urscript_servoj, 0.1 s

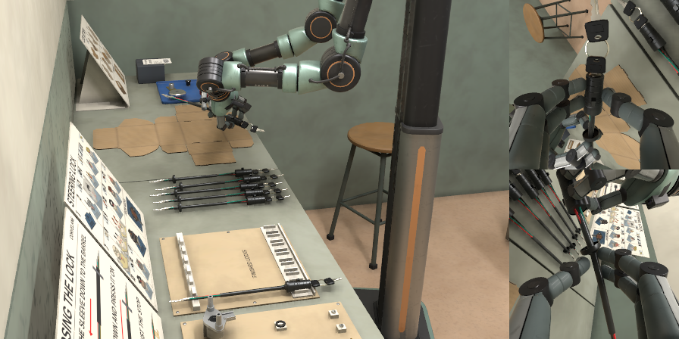R joints 12 -3 59 73 -78 -92, 479 14 175, 9 95 -29, 27 26 93, 8, tips 0 -13 145, 12 12 146, -12 12 146. L joints 4 -3 86 40 -100 -117, 404 65 166, -17 -67 -73, 46 60 -65, 15, tips 0 16 145, 12 -16 145, -12 -16 146. Torso joints 931. Base. Camera 213 1824 804, 7 -91 -41, -100 -8 1
servoj([0.2121, -0.0570, 1.0276, 1.2707, -1.3627, -1.6132]) # right
rq_move(238) # right
set_thumb([0.000, -0.013, 0.145]) # right
set_index([0.012, 0.012, 0.146]) # right
set_middle([-0.012, 0.012, 0.146]) # right
servoj([0.0758, -0.0456, 1.5058, 0.6976, -1.7413, -2.0483]) # left
rq_move(224) # left
set_thumb([0.000, 0.016, 0.145]) # left
set_index([0.012, -0.016, 0.145]) # left
set_middle([-0.012, -0.016, 0.146]) # left
set_torso([0.931])
set_base([0.000, 0.000, 0.0000])

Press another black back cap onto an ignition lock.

servoj([0.2731, -0.0769, 0.9318, 1.2114, -1.4788, -1.5633]) # right
servoj([0.0749, -0.0453, 1.5070, 0.6985, -1.7416, -2.0484]) # left
rq_move(254) # left
set_thumb([0.000, -0.004, 0.135]) # left
set_index([0.012, 0.002, 0.138]) # left
set_middle([-0.012, 0.002, 0.138]) # left
set_base([0.000, 0.000, -0.0001])
